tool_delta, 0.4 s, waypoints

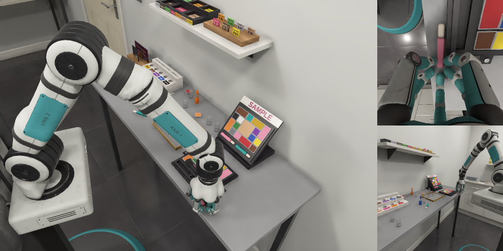R 58 809 506, -2 100 2, 94 2 -33, 22, tips 0 -23 146, 22 -7 146, 9 13 147, -11 15 147, -17 -6 147. Base. Camera 826, 0 67 74, 100 0 0

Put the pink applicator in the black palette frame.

R499500501500500500489t500500500i500500500m494492499r505494500l509503500 B500500500
